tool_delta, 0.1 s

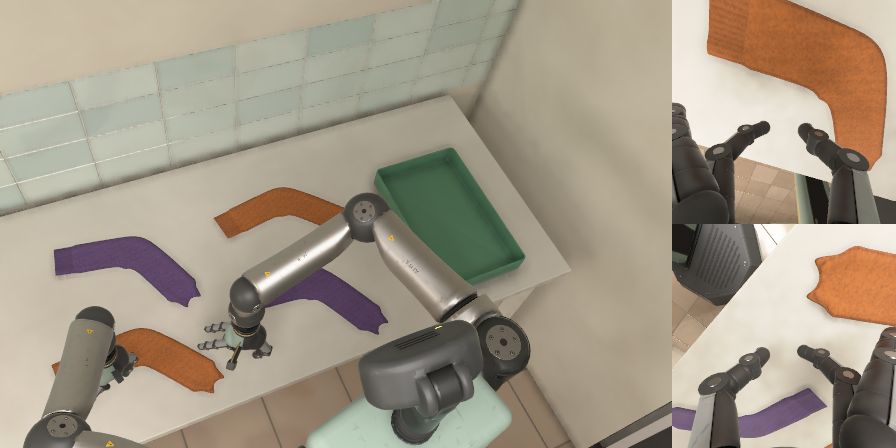R -45 1497 582, -1 100 0, -97 -1 24, 31, tips 0 -26 145, 23 102 129, 0 23 147, -23 102 129. L -335 1493 500, 0 100 1, 74 0 68, 32, tips 0 26 145, 23 -103 129, 0 -24 146, -23 -103 129. Base. Camera 2364, 10 84 54, 99 -11 0

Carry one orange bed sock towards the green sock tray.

R500500500500500500501t500500500i500500500m500500500r500500500 L500500500500500500500t500501500i500499500m500500500r500499500 B504556468
